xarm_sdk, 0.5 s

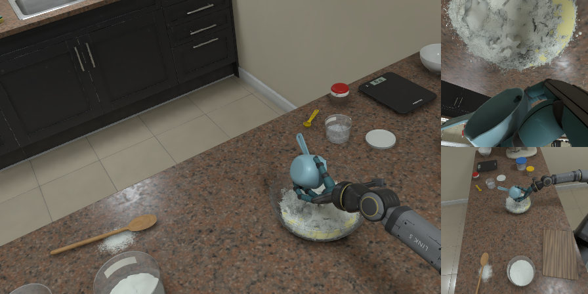R 275 -580 1070, 62 -75 22, 49 15 -86, 74, tips 13 -4 105, 17 84 106, 3 81 105. Camera 186 222 1834, 27 -72 -63, -96 -25 -12
arm.set_servo_cartesian([275.0, -580.2, 1069.7, -75.5, 27.1, -133.7])
arm.set_gripper_position(775)
arm.move_thumb(12.9, -4.0, 105.0)
arm.move_index(17.4, 83.6, 105.9)
arm.move_middle(3.1, 80.8, 105.3)

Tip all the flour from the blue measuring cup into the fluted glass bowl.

arm.set_servo_cartesian([324.4, -565.7, 1083.7, -78.8, 3.3, -129.5])
arm.set_gripper_position(616)
arm.move_thumb(13.3, 16.9, 106.8)
arm.move_index(17.2, 72.0, 107.9)
arm.move_middle(3.3, 70.5, 104.6)
